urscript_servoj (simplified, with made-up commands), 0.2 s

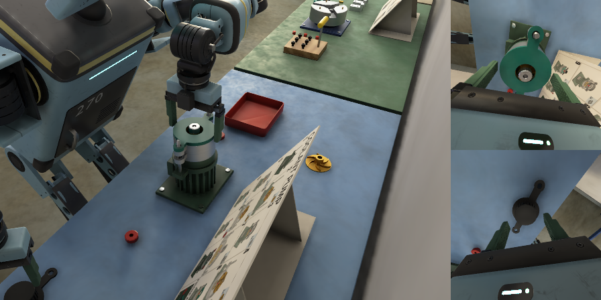R joints 118 106 -88 133 -90 89 76, 294 -466 70, 0 0 -100, -76 -66 0, 70. L joints 141 10 -93 101 111 -87 0, 415 -24 181, -1 0 -100, 100 1 -1, 110. Torso joints 367. Base. Camera 793 -614 707, -34 68 -65, 88 47 3
right: servoj([2.0546, 1.8534, -1.5407, 2.3292, -1.5697, 1.5578, 1.3319])
right: rq_move(92)
left: servoj([2.4535, 0.1824, -1.6244, 1.7545, 1.9307, -1.5203, -0.0027])
left: rq_move(0)
set_torso([0.367])
set_base([0.000, 0.000, 0.0000])

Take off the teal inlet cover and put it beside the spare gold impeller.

right: servoj([2.0538, 1.8502, -1.5399, 2.3287, -1.5696, 1.5577, 1.3347])
right: rq_move(115)
left: rq_move(93)
